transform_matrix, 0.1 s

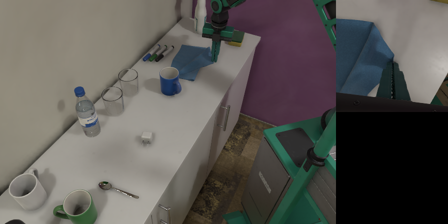R 826 195 13, 0 1 -100, -55 -84 0, 3. Camera -187 681 850, 66 -16 -74, -26 -96 -2
matrix: 0.836 -0.548 -0.002 0.826 -0.548 -0.836 0.006 0.195 -0.005 -0.004 -1.000 0.013; gripper: 0.003

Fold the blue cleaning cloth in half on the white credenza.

matrix: 0.836 -0.548 -0.003 0.827 -0.548 -0.836 0.006 0.197 -0.006 -0.003 -1.000 0.010; gripper: 0.005
